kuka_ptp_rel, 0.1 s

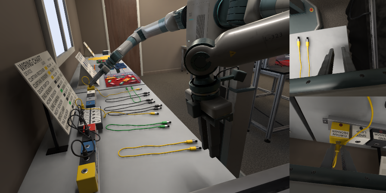R joints 65 65 -93 107 19 -43 77, 698 -415 106, 76 0 -65, -1 100 0, 22. L joints 98 87 -117 122 86 -81 36, 361 497 128, -17 0 -99, 0 100 0, 24. Torso joints 800. Base. Camera 624 841 447, -22 -90 -36, -96 26 -6

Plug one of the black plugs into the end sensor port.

R: PTP_REL {A1 3.52, A2 0.93, A3 -0.88, A4 2.04, A5 7.62, A6 -3.34, A7 -4.60}
